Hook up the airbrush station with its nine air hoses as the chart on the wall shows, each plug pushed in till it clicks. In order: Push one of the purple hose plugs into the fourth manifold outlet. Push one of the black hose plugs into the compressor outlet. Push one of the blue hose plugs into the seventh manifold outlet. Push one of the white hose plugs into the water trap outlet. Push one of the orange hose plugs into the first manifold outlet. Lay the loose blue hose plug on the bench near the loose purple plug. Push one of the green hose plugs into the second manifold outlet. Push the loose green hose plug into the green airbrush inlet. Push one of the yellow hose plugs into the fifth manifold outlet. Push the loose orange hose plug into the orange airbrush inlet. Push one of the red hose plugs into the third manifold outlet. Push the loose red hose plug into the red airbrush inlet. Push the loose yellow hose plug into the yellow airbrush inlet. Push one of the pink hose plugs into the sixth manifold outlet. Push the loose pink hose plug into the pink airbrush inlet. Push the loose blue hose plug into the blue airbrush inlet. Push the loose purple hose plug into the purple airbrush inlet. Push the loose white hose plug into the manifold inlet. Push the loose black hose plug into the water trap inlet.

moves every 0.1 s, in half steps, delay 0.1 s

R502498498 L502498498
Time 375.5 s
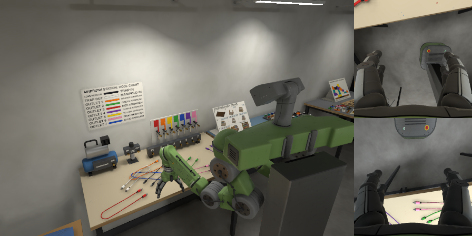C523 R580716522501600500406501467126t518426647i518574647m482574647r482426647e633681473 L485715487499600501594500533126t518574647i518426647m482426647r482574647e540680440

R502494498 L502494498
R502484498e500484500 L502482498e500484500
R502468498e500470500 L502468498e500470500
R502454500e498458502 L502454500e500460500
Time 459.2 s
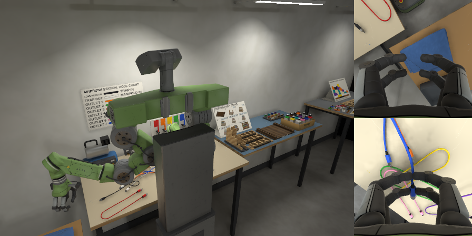C523 R489726581500600498506502600000t518493630i518506630m482511629r482487629e522682514 L362696443502600500501500400025t519521630i518480631m482480630r482521631e434658457

B503497500
hold
hold
B501499500
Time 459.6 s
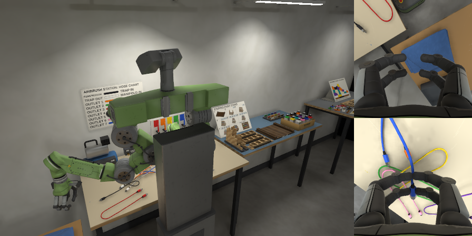C523 R489726582500600498506502600000t518493630i518506630m482511629r482487629e523682515 L362696444502600500501500400025t519521630i518480631m482480630r482521631e434658458

B502498500
B503497500
B504496500
B505494500
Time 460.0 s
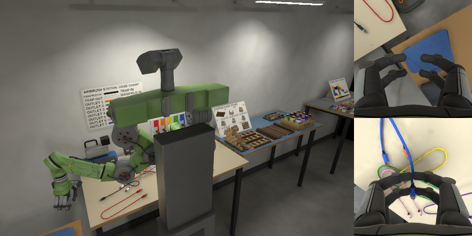C523 R490726583500600499506501600000t518493630i518506630m482511629r482487629e523682516 L362697445502600500501500400025t519521630i518480631m482480630r482521631e434658459

B506493500
B506493500
B506493500
B507493500
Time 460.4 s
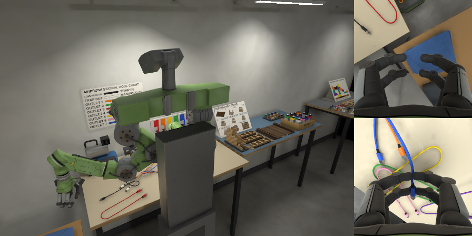C523 R491726587500600499506501600000t518493630i518506630m482511629r482487629e524682520 L364696449502600500501500400025t519521630i518480631m482480630r482521631e435658462

B507493500
B507492500
B506493500
B506493500
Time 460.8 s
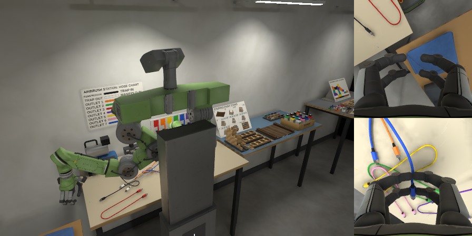C523 R492726591500600499506501600000t518493630i518506630m482511629r482487629e525682524 L365697453502600500501500400025t519521630i518480631m482480630r482521631e437658466

B505494500
B505495500
B504496500
hold
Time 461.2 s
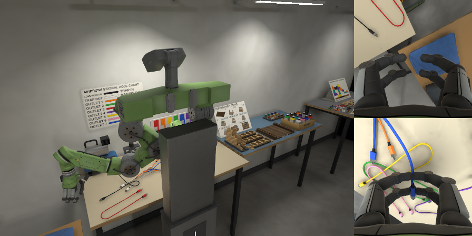C523 R494726594500600498506502600000t518493630i518506630m482511629r482487629e526682527 L366696456501600500501500400025t519521630i518480631m482480630r482521631e438658469

B501498500
hold
B502499500
B503497500
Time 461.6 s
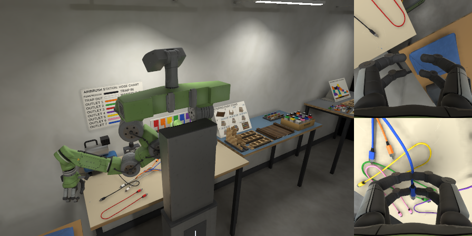C523 R494726595500600499506501600000t518493630i518506630m482511629r482487629e527682528 L367696457502600500501500400025t519521630i518480631m482480630r482521631e438658471

B504495500
B505494500
B507493500
B507493500
